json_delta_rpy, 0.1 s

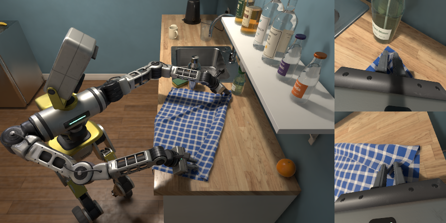R 548 285 935, 39 69 -61, 76 -61 -21, 18. L 366 813 958, 37 69 -62, 89 -45 4, 14. Camera 859 -202 1775, -52 52 -68, 71 71 0

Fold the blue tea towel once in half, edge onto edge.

{"right": {"position": {"x": 0.1, "y": -0.1, "z": 0.0}, "grip": 0.16}, "left": {"position": {"x": 1.2, "y": 0.4, "z": -0.2}, "grip": 0.28}}
